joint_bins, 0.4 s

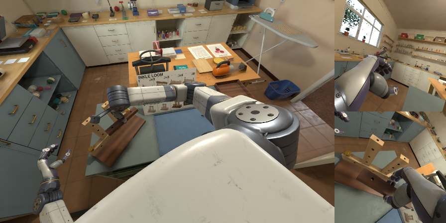R joints 53 27 -67 113 36 -92 58, 488 -39 1098, -14 -5 -99, 96 23 -15, 28, tips 15 25 124, 24 68 125, 6 68 125, -10 43 56, -22 42 51. L joints -1 10 15 78 -57 35 116, 581 290 1007, 68 -67 -31, -70 -46 -55, 46, tips 15 -16 124, 20 -77 125, 4 -77 125, -13 -78 121, -28 -80 109. Torso joints 909. Base. Camera 107 -44 1609, 45 -34 -83, -61 -79 0

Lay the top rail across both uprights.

164 85 137 58 158 137 78 36 128 128 128 128 128 128 128 128 128 128 128 128 128 128 128 128 128 128 128 128 128 128 123 128 128 128 128 128 128 128 128 128 128 128 128 128 128 128 128 128 128 128
